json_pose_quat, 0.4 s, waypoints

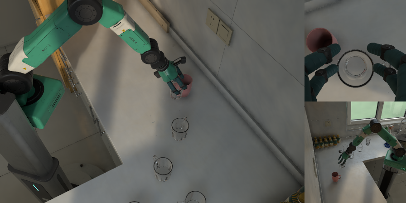R 336 -554 205, 23 -46 -85, -89 -45 0, 38, tips 18 -29 146, 18 25 145, -18 36 146, -18 -36 146. Camera -488 -673 1203, 57 17 -81, 28 -96 0
{"arm": {"position": [0.336, -0.554, 0.205], "rotation": [0.143, 0.821, -0.503, 0.229], "gripper": 0.038, "thumb": [0.018, -0.029, 0.146], "index": [0.018, 0.025, 0.145], "middle": [-0.018, 0.036, 0.146], "ring": [-0.018, -0.036, 0.146]}}

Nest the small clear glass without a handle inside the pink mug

{"arm": {"position": [0.457, -0.570, 0.200], "rotation": [0.126, 0.855, -0.444, 0.238], "thumb": [0.018, -0.029, 0.145], "middle": [-0.018, 0.027, 0.145], "ring": [-0.018, -0.027, 0.145]}}
